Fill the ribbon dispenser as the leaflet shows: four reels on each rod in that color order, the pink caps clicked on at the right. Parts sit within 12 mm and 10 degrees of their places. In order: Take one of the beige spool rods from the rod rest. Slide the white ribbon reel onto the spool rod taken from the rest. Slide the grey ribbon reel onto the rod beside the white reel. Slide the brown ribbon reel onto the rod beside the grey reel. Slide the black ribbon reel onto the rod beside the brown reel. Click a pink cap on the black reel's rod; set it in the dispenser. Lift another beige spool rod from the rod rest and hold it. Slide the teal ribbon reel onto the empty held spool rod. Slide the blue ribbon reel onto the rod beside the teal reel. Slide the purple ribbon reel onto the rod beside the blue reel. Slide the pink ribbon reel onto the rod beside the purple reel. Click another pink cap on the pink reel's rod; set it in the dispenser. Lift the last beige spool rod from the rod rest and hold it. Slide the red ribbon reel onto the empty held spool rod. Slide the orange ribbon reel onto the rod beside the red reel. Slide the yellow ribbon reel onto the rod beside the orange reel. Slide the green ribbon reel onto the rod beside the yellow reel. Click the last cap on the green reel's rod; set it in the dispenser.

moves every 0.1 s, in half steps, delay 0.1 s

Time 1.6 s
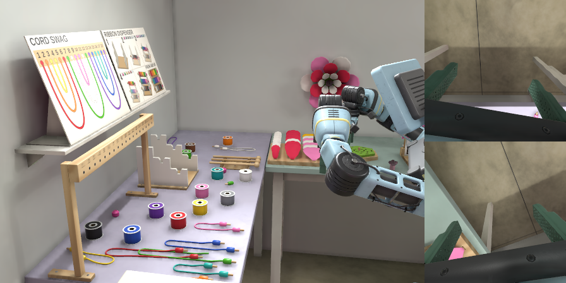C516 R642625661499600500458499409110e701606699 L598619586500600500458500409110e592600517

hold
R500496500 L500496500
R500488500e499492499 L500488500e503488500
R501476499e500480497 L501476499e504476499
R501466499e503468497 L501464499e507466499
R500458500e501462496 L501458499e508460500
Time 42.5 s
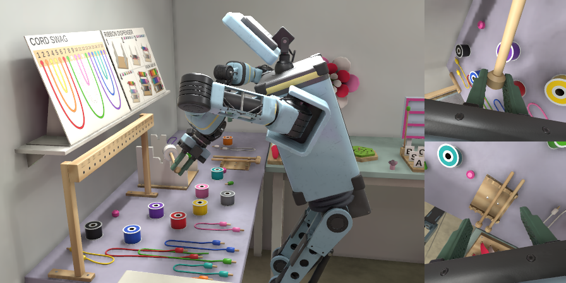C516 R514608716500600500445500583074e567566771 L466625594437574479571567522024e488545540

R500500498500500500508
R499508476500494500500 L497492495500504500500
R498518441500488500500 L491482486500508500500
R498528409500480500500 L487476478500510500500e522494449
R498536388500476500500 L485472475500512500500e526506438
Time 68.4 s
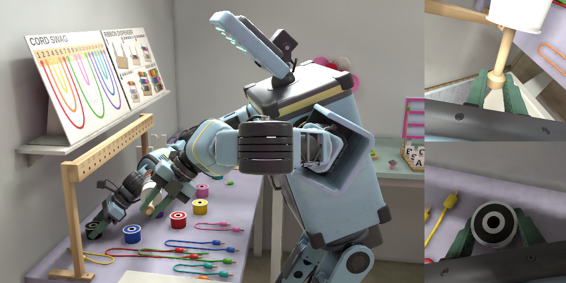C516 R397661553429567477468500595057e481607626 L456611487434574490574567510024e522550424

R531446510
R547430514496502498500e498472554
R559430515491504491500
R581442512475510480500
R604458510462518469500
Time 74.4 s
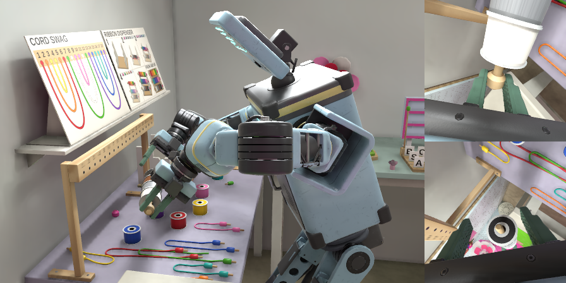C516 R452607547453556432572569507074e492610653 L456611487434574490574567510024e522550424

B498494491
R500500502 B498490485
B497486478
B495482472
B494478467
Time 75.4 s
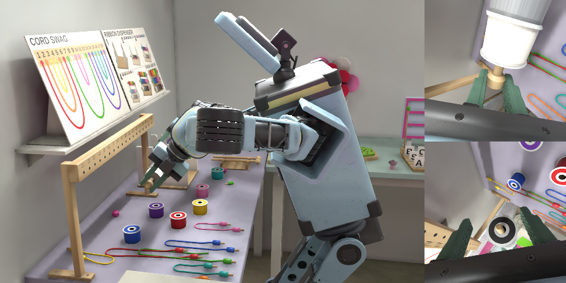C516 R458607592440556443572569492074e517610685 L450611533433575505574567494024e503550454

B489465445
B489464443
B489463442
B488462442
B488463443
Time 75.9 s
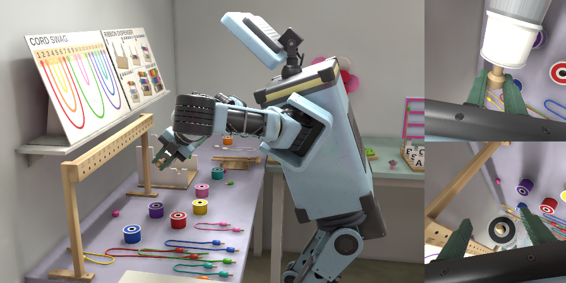C516 R475607636429556457569569476074e551610713 L454611579436575519571567478024e488550491

B489464444
B490465445
B490467448
B490469451
B491471455
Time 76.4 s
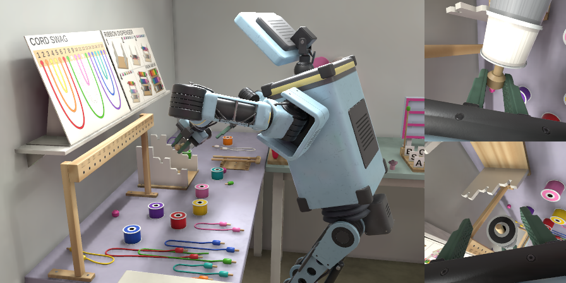C516 R499607674422556473562569463074e590610734 L467611623441575531565567464024e482550530

B493474459
B494477464
B494480470
B495484475
B497488481
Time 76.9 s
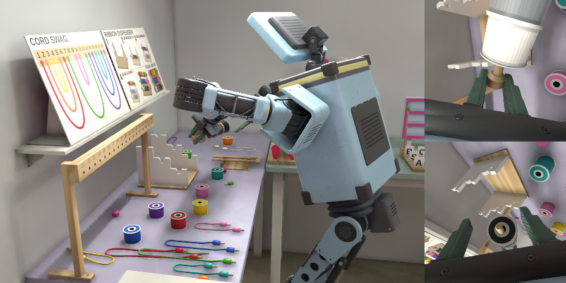C516 R519607696419556484556569454074e620610743 L481611650446575539560567455024e483550557

B498492487
B499496494
hold
hold
L498490483499500496500
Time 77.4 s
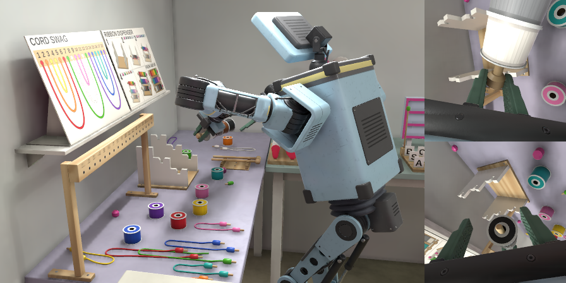C516 R525607700418556487555569453074e629610745 L484611656447574541558567453024e484550565

R499504499500498497472 L496480466495500491500
R490528495508490482500 L494472452491502490500
R479556489516482464500 L492470443488502487500
R471576486521476449500 L489468437488500484500
R468588486524470440500 L489466437488500484500e522518437
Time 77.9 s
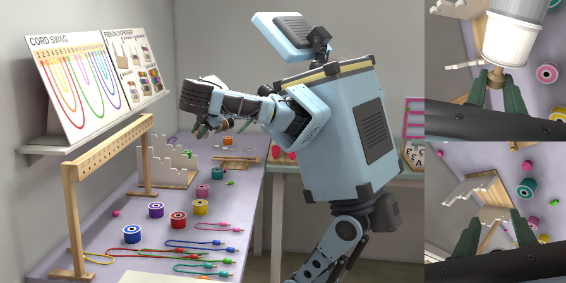C516 R521616699432571485571560464046e623608744 L483605644455582535563557447024e487550552

R468592486526468436500 L489468440488500487500e520520450
R471590486526468436500 L492470446489500488500e518518460
R472584487524472443500 L494476457491500490500
R475576490523476450500 L496482469495500491500
R483570496518482463500 L497490481497500494500
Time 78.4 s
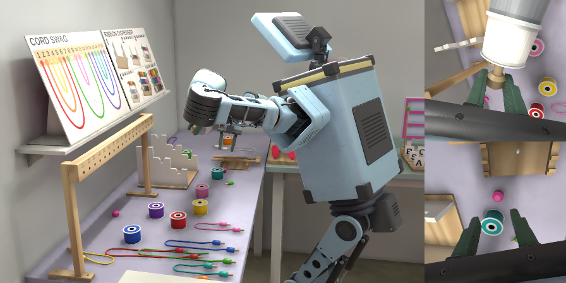C516 R513640695485599494599515498046e594598732 L481597630465590527568544442024e492555539

R490566498510490478500 L499496493
R497550500505496490500
L501498501
R499502501
R500500500
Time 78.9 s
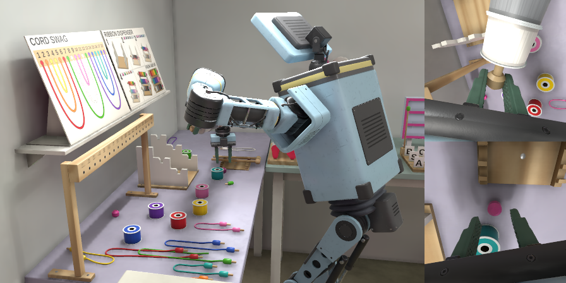C516 R511652695500600500600500506046e584598720 L481596628466590526569543441024e493555537

hold
R499514499
R499536496
R499548493
R500546497
R500532500
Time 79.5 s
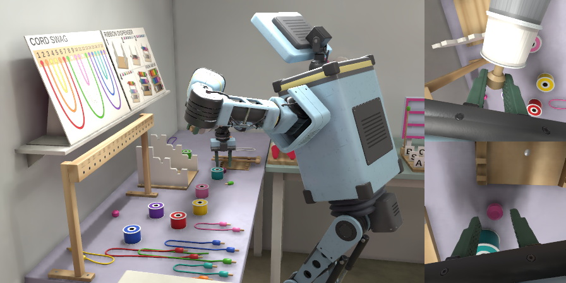C516 R511659694500600500600500506046e584601719 L481596628466590526569543441024e493555537

R500520500500500500460
R500508500500500500460
R500502500500500500460
R500500500500500500470
hold
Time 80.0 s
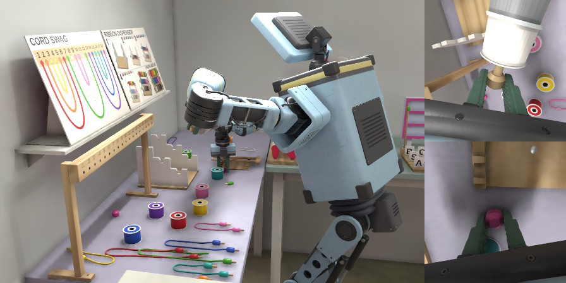C516 R511664694500600500600500506025e584603718 L481596628466590526569543441024e493555537

R500480500
R500446500
R505416503490506501500 L498498513501498501500
R517400504477518499500 L494500529504498504500
R531396507462530497500 L492500548507500507500
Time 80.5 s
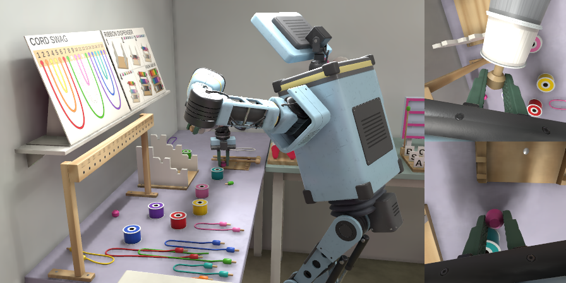C516 R511653694500600497600500504025e585599721 L480596629466590526569543442024e493555538

R541398509449538497500 L490498558511500509500
R546402510441544497500 L488498565512500511500
R546402510438546497500 L488498570511500512500
R545400511437546495500 L485498573511500512500
R542398514437546495500 L486498571512500511500
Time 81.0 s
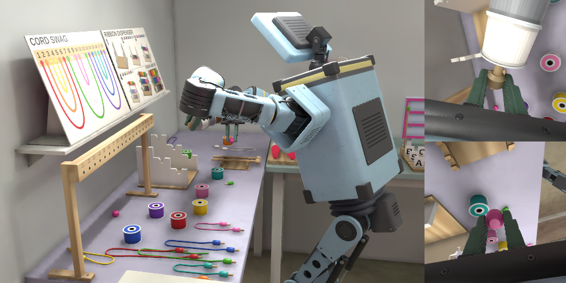C516 R522625696492588454595492470025e599600735 L477596645457584533565554446024e488550551

R534400517438548497500 L487498566512498511500
R530402521438548497500 L488498559511498509500
R518406529435546496500 L492498551510500508500
R504414537436546498500 L494498541507500507500
R486424547438548497500 L496500525504500504500
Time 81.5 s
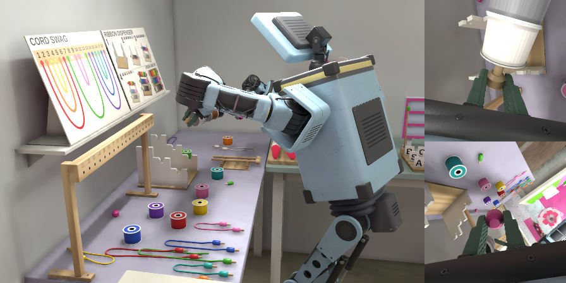C516 R530598701466551421575463445025e618607743 L474596662449576539560564452024e485547565

R466436560438548497500
R453452553445540498500
R447466534456532499500 L499500499
R456480510473522500500e496502496
R468494491489510499500e497492503
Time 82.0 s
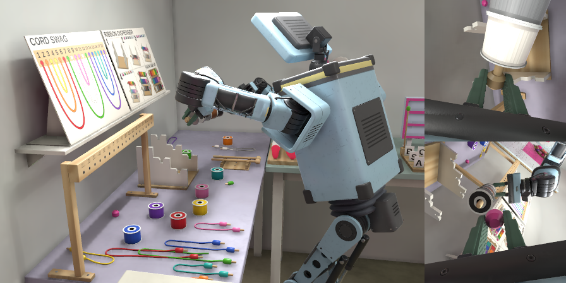C516 R522582714436511424552433447025e623614741 L473596666447575541558566453024e484547569

R481502485e494492503
R488504487
hold
R499500496
hold
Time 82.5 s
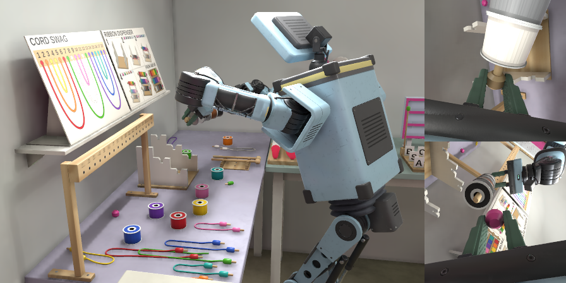C516 R516582711433507426550430448025e622613741 L473596666447575540558566453024e484547569

hold
R500504500
R499514501499500501500
R494524503
R492532500497498503500
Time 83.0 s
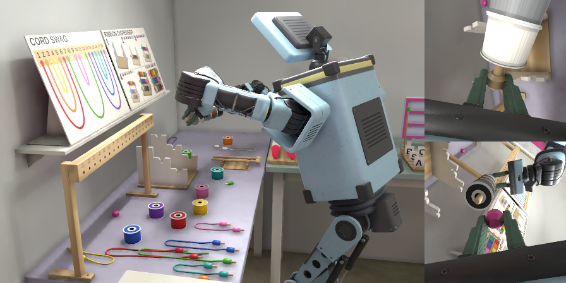C516 R516583711433507426550430449025e622614741 L473596666447575540558566453024e484547569

R489534497
R488528495499500501500
R489516491499500501500
R489510488
R489504488
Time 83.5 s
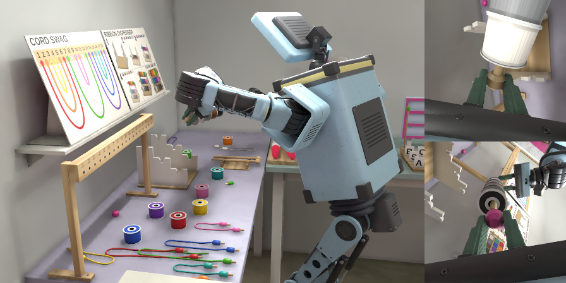C516 R513590710434504425552430450025e621617738 L473596666447575540558566453024e484547569

R488500489
R491500490
R491500490
R491500490
R491500490
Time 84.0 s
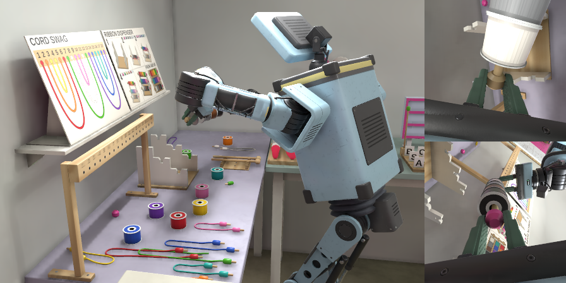C516 R510591707434504425552430451025e618618737 L473596666447575540558566453024e484547569

R489500488
R488500487
R488500484
R491500487
hold
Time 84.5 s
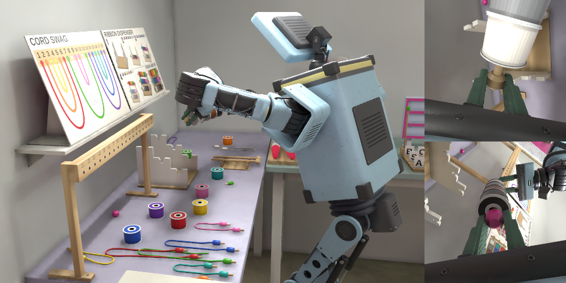C516 R508591705434504425551430450025e616617736 L472596665447575540559566454024e484547568

L507498507503502500500
hold
hold
R501500499 L508498506
R507500505
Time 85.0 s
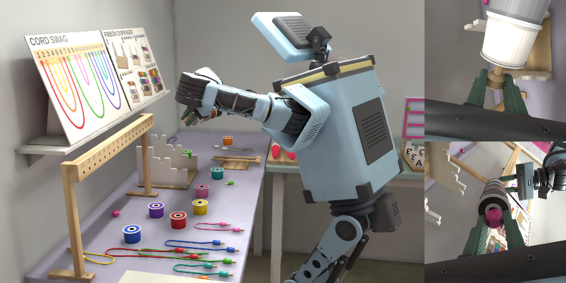C516 R508591705433504425551430450025e616617736 L472596665447575540558567454024e484547568

R510500508
R507500507
R504500504
hold
L497500497500500500500
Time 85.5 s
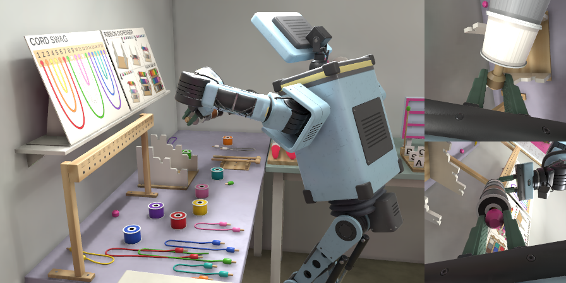C516 R509591706434504425552430451025e617618736 L473596666447574541558567454024e484547569

hold
R503500506500500500517
hold
hold
hold
R505500503
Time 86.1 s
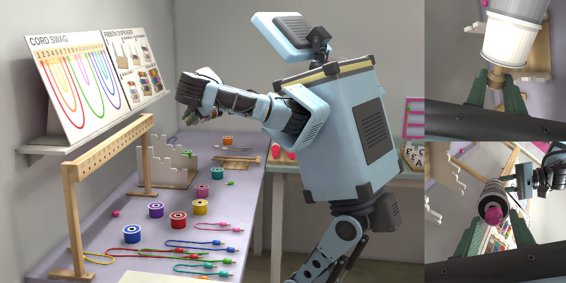C516 R510591706434504425552430451042e618618736 L473596666447574541558567453024e484547568

R523498525
R541498546504498502500
R549502542518496508500
R544508528532492517500e525496513 L503502497499498499500
R536516513550488525500e516494509 L504524480496488496500
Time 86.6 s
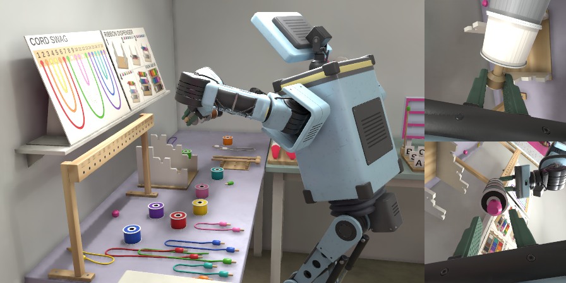C516 R517591714434506425554434447042e624616740 L473596666447574541558567453024e484547568

R534520505562486533500 L503550462490478492500
R534518502566484535500 L509572447485468486500e496508514
R534520502566482535500 L513586434482460483500
R535520503563478535500 L515588430483460481500
R534520502565472533500 L513586434485462481500
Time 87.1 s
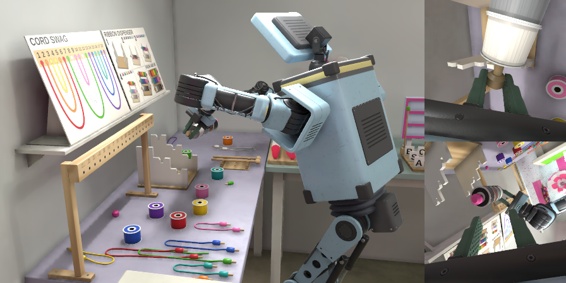C516 R527596716439529427574489434042e629614743 L475611654447582520573556462024e483550571

R534520502563470532500 L501572450488468484500
R534518505562466530500 L486556467492476488500e497520508
R535518506561462529500 L462542488496486493500
R535518503558460529500 L443534503499494496500
R535520503557458527500 L440528508
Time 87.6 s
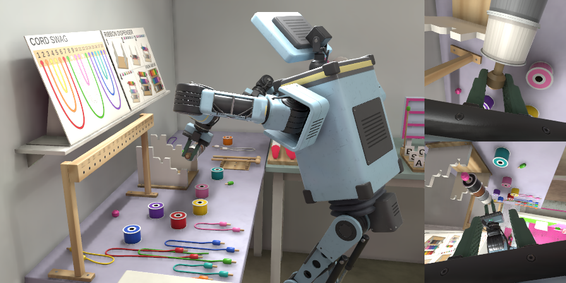C516 R536601717447554435584545469042e633609747 L472629643456590498588543478024e482556572

R535518503557454524500 L449516509501500501500
R537518505554450521500 L470506505
R537518505553448520500
R537518505550444520500
R535516506547442517500 L500500500
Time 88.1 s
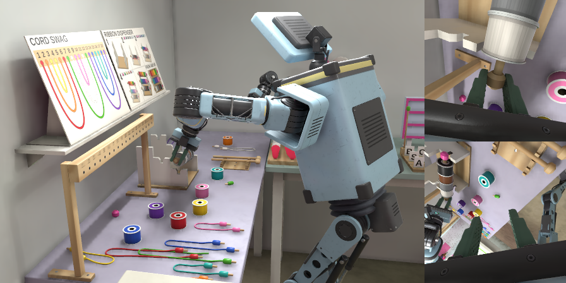C516 R546607718458575448570563534042e636604749 L462634645457590497588542478024e481559573

R535516506546440512500
R537516505545438511500
R538516506542436508500
R538516506539436505500e508472512
R535514506535434503500e511460515
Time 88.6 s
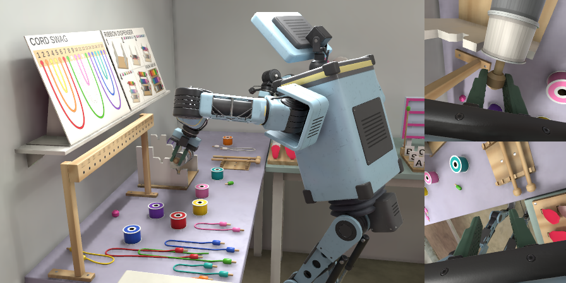C516 R556611719473590465526542587042e637600751 L462634645456590498588542478024e481559573

R538514506533430500500e511456515
R538514506531430499500e509452513
R538514506531430496500e511448512
R535512506529430493500e505452509
R534512507525430491500e504454507
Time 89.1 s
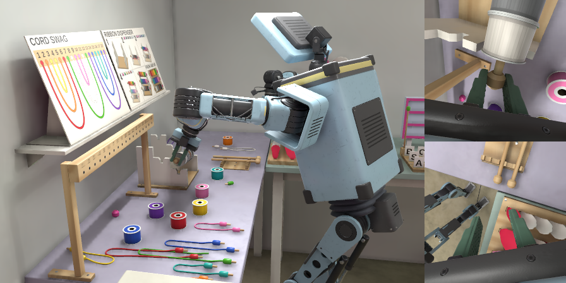C516 R566616721490598484464511593042e640588755 L462634645456590497588542478024e481559573

R529512506522440491500e503468506
R522506504516456494500e503476503
R513504502509476498500e501484501
hold
hold
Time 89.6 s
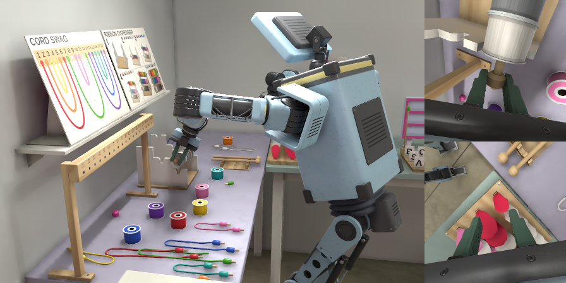C516 R573618722500600500426500567042e641579756 L462634645456590497588542479024e481559573

hold
hold
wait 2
L500500503
hold
hold
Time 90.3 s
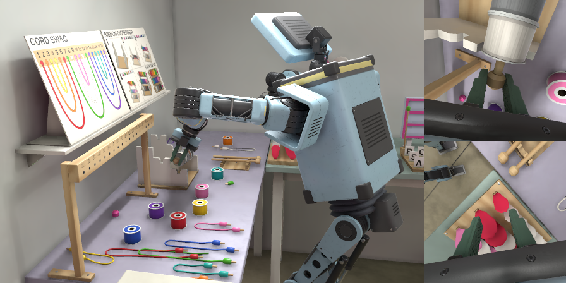C516 R573618722500600500426500567042e641579756 L462634645456590497588542479024e481559573

hold
L501510504
L501520510501502499500
L502518514
L502510517501500501500
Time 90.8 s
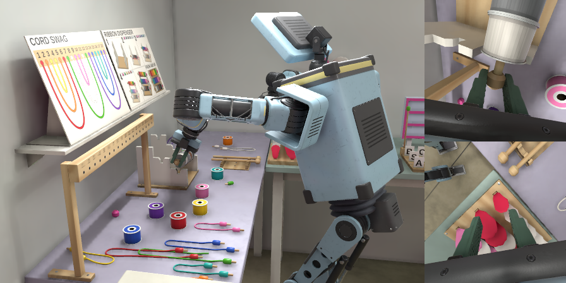C516 R573618722500600500426500567042e641579756 L462636646457590498588542478024e481561575

L501512513503500500500e499500511
L501520504507500499500e500504500
L501526499510500499500
L500534497511500498500
R500500500 L499536499511500498500
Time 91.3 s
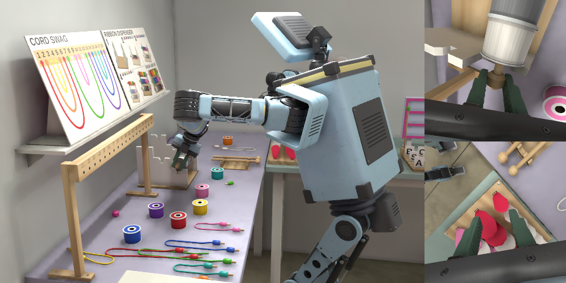C516 R573618722500600500426500567042e641579756 L462642648457590503588543480024e480562576

L500536500509500498500
L500528500507500499500
L500520500
L501512499
hold
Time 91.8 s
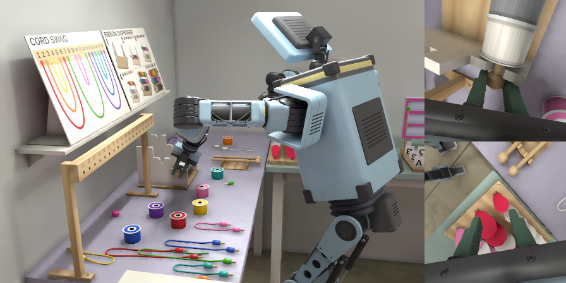C516 R573618722500600500426500567042e641579756 L462649648458590509589543483024e480567573

hold
L500500500
L500500500499500499515
L500500500500500500514
hold
hold
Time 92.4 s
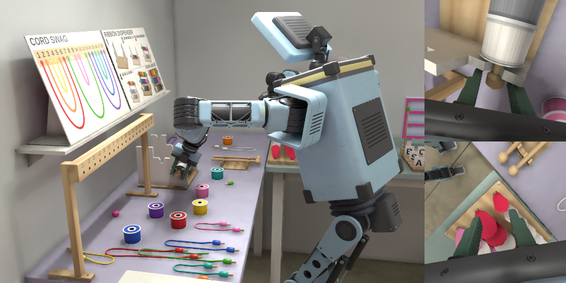C516 R573618722500600500426500567042e641579756 L462650648459591509589542483038e480568574

R500500503500502500500 L501496499
R502500514500512500500 L511472498
R504500531500522500500 L526446499500498500497
R506500540500530500500 L539432505500492497507e503464500
R507500547501536499500 L550428517502480493500e503462521
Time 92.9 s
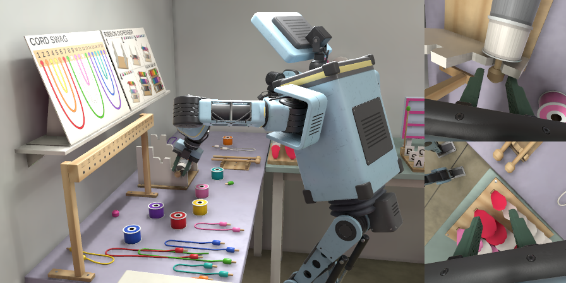C516 R573618726500600500432500573042e643579756 L465644648458590509589543483035e480565572

R507500553501540499500 L566436540505464490500e501466552
R507500558500542500500 L580450560506452486500e503472581
R508502560500542500500 L590474570507448483500e507484601
R508498557500542500500 L592492576508450485500
R507500550500538500500 L595512573506450486500
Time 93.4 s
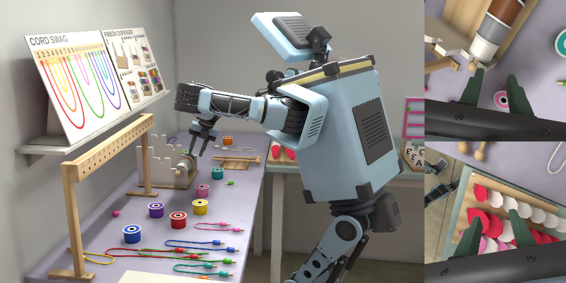C516 R575618742500600500467500594042e651578756 L486629662468595499592532521035e482557594

R505500544501534499500 L595518573506452486500
R505500539503528500500 L594522574506454486500
R504500531501522501500 L594524574506454486500e535522593
R502500517500514500500 L594524574508454488500e539520586
L594524574508454488500
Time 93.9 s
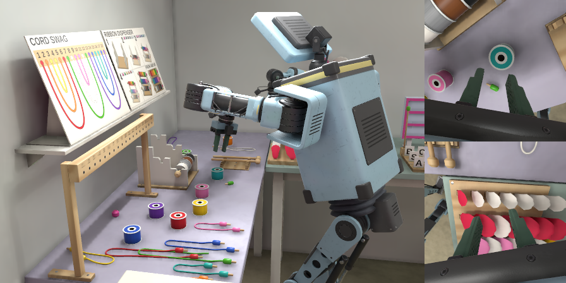C516 R577618753500600500494500600042e653578756 L513634682482598493576518562035e491563620

L595524576508452488500
L592524576508454488500
L594524577509454486500
L592524576509454486500
L587528570508458488500
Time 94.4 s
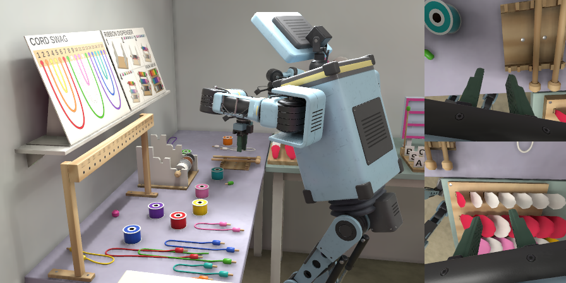C516 R577618753500600500495500600042e653578756 L536640701495600494547507588035e502571637

L577534562506462489500
L550544541505474493500
L524548521503488497500
L505532506
L499512501501500499500
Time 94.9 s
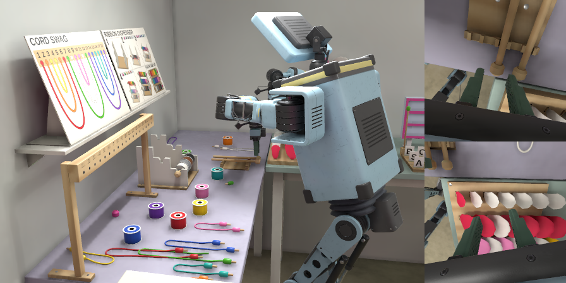C516 R577618753500600500495500600042e653578756 L553651714505600498520501598035e516581648

hold
hold
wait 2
R501500501
hold
hold
